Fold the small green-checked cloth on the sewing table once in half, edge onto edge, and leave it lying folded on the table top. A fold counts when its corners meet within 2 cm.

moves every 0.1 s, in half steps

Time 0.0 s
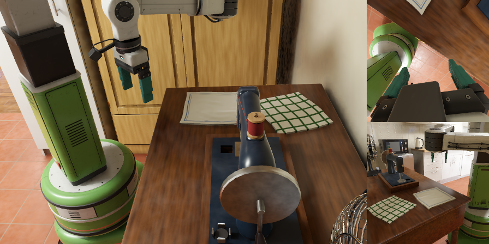C535 R457613444500600500563500423094e522570499

R500500500500500500460
R519502507500502500460e514484517
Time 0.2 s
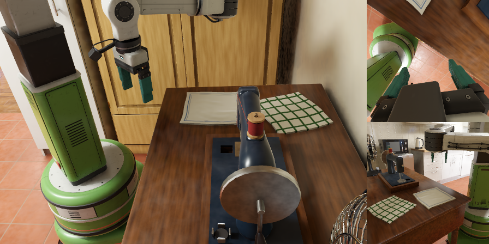C535 R458613444500600500563500422094e522570499

R546506522500504500460e536474542
R572508533500508500500e553486563
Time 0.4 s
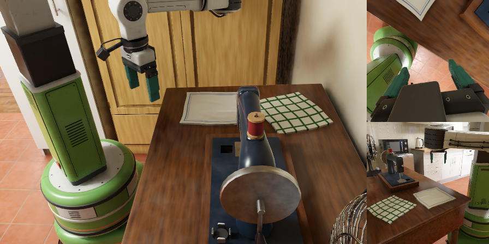C535 R464614447500600500562500421092e525567503

R586510540500510500500
R595514544500510500460
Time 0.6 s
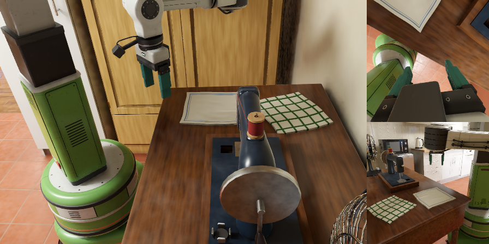C535 R473615451500600500559500419074e531567511

R597514545500510500460
R597516545502510501460
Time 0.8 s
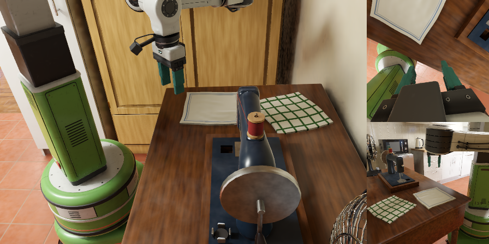C535 R484617456500600499555500417056e537569520

R597518545502510499500
R598518543501510498500
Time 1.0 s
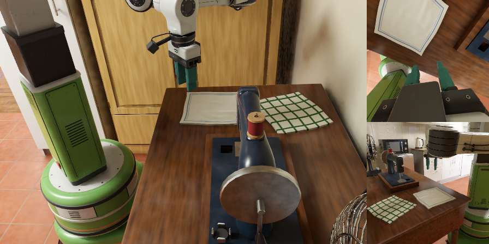C535 R494619460500600500552500415038e541571529

R598520543500510500500e530524584
R595520544500510500500e525526586
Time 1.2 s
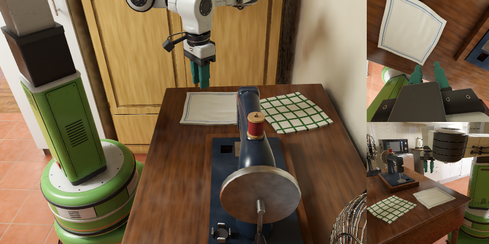C535 R502620464500600500550500413030e544573538

R595522544500510500500
R595524544501512498500
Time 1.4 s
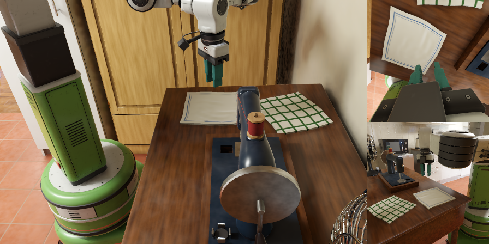C535 R515623470500600500546500411030e546575547

R596528542501512498500
R594528542500510500500
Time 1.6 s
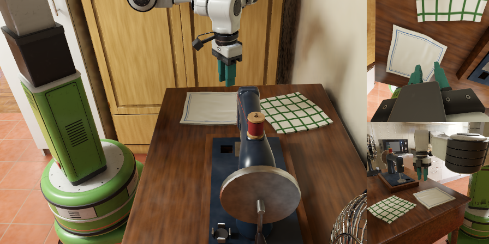C535 R522626473500600500542500409030e547577555

R596530542500510500500e502524565
R594532544500510500500e499526560
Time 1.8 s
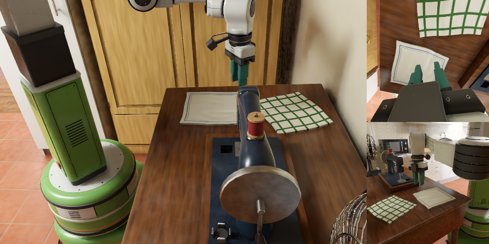C535 R535630479499600500538500408030e548580562

R592536543501510498500
R590540541501510498500
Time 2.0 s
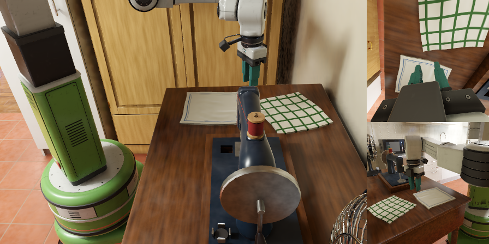C535 R544634484500600500535500406030e547582568

R588544540500510500500
R584550539500510500500
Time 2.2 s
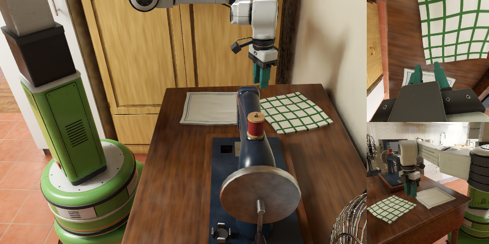C535 R554639488499600500531500405030e547584573

R577554535501510498500
R563554529501508498500
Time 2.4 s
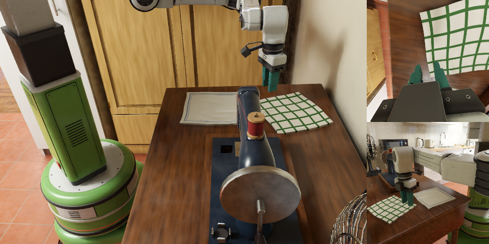C535 R560643491499600500528500404030e546586575

R544548519
R526532512
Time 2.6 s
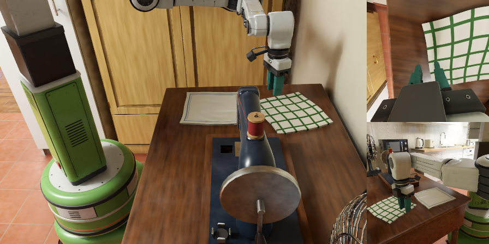C535 R566649493500600500527500404030e546589577

R511514505
hold
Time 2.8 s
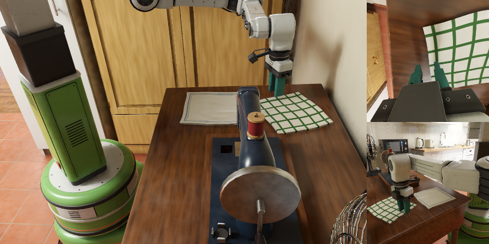C535 R567650494500600500527500404030e546589577

hold
hold
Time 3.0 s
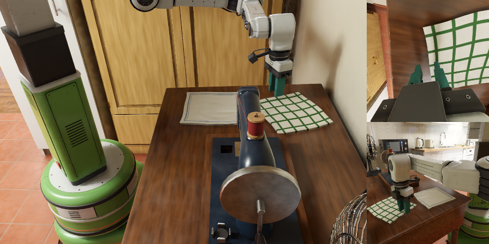C535 R567650494500600500527500404030e546589577

hold
hold
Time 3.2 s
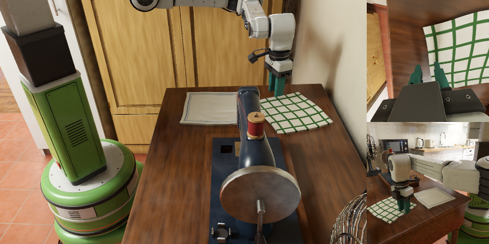C535 R567650494500600500527500404030e546589577

R499498498
hold
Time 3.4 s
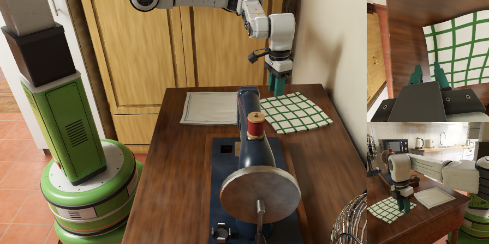C535 R566650493500600500527500404030e546589577

hold
hold
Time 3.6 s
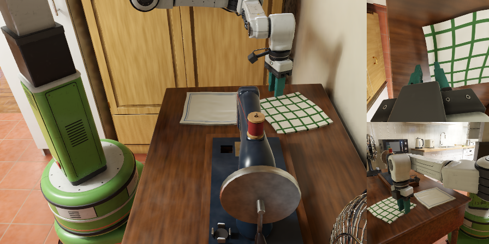C535 R566650493500600500527500404030e546589577

hold
R498504499500502500500
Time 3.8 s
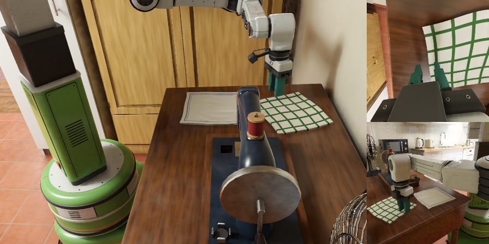C535 R566650493500600500527500404030e546589577

R499508498
R499512498
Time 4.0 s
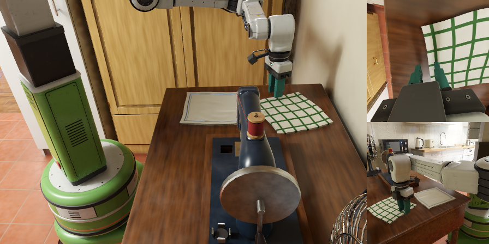C535 R566651493500600500526500403030e546590577

R499510498
R499510498500502500500
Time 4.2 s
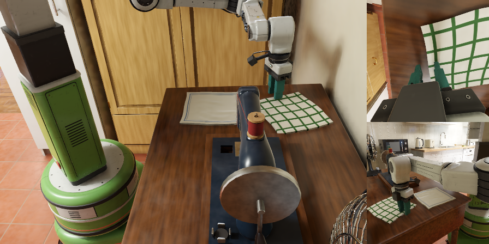C535 R566652493500600500526500403030e546590576

R499512498
R500512500
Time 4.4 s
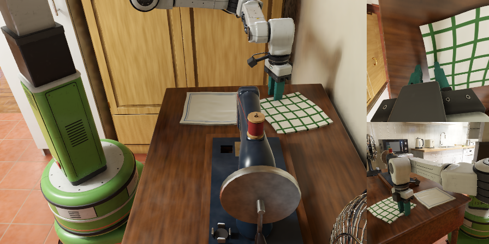C535 R566654493500600500525500403030e545591576

R500512500e497512503
R500512500e496518501
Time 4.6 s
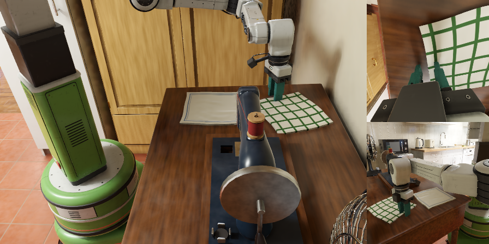C535 R566654493500600500525500403029e545592576

R500498500e500498500
Re502490501
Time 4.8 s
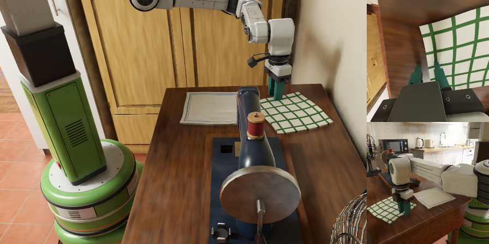C535 R566654493500600500525500403030e545592576

hold
hold
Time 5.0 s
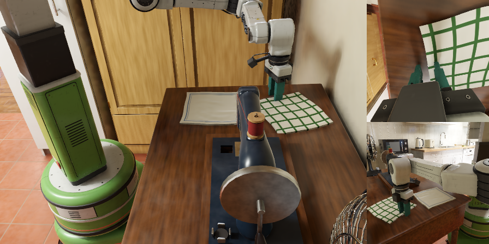C535 R566654493500600500525500403030e545591576

hold
hold
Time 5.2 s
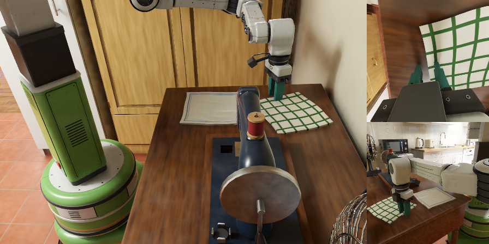C535 R566654493500600500525500403030e545591576

R498502499
R498504499500500500470
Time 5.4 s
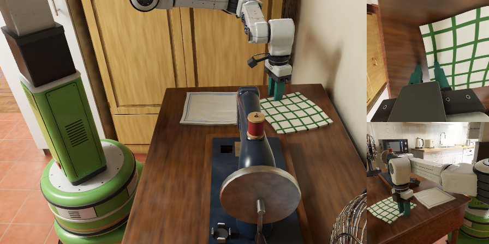C535 R566654493500600500525500403030e545591576

hold
hold
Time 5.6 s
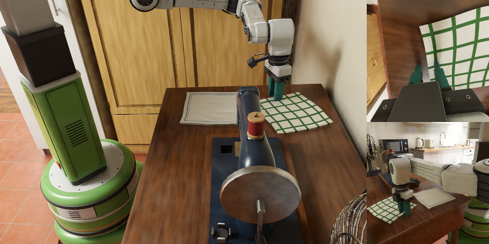C535 R566654492500600500525500403026e545591576

hold
R499502502
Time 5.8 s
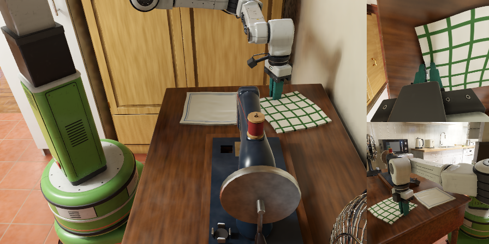C535 R566654492500600500525500403009e545592576

hold
hold
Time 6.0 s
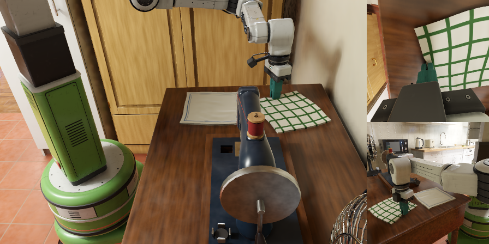C535 R566654493500600500525500403003e545591576

hold
hold
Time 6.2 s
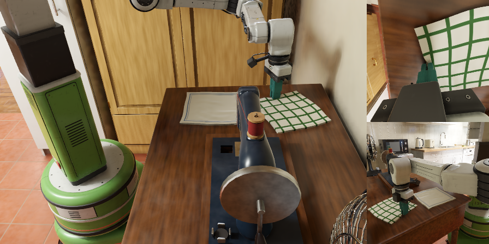C535 R566654493500600500525500403003e545591576

hold
R502482494
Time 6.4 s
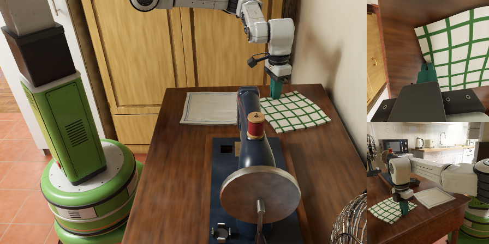C535 R566654493500600500525500403003e545591576

R504460485500498500500
R511448463
